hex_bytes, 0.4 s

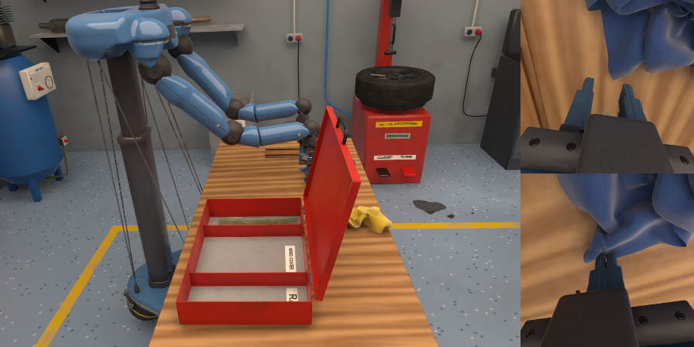R 182 798 1504, 1 100 0, 99 -1 -17, 2. L 165 759 1672, 0 100 0, -15 0 -99, 34. Base. Camera 834, -2 45 89, 100 4 0

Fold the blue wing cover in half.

75C7E87E980B7F0862F828479109078087F29E3A2E800800800
